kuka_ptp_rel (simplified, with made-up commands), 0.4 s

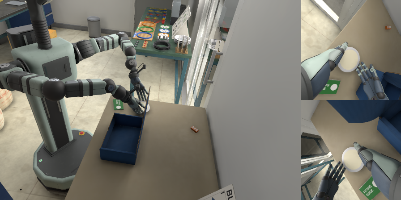R joints 99 -7 77 68 35 -17 54, 478 262 914, -31 92 -25, 48 -8 -87, 26, tips 47 87 63, 22 121 81, 3 131 83, -15 123 80. L joints 124 91 58 131 50 10 65, 464 286 913, 66 -71 -25, -16 -45 88, 25, tips 46 -87 62, 23 -120 81, 4 -130 84, -15 -122 81. Torso joints 654. Base. Camera 1037 -448 1628, -44 65 -62, 78 61 9

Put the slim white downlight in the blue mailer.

R: PTP_REL {A1 4.47, A2 2.70, A3 3.10, A4 5.48, A5 2.70, A6 -0.04, A7 3.52}
R: GRIP(24.4)
R: SET_middle({middle_x -0.2, middle_y 0.3, middle_z -0.9})
R: SET_ring({ring_x 0.8, ring_y -1.2, ring_z 0.5})
L: PTP_REL {A1 5.53, A2 0.12, A3 5.39, A4 3.55, A5 9.05, A6 -3.87, A7 7.21}
L: GRIP(23.5)
L: SET_middle({middle_x -0.6, middle_y 0.9, middle_z 0.2})
L: SET_ring({ring_x -0.5, ring_y -0.1, ring_z 0.5})
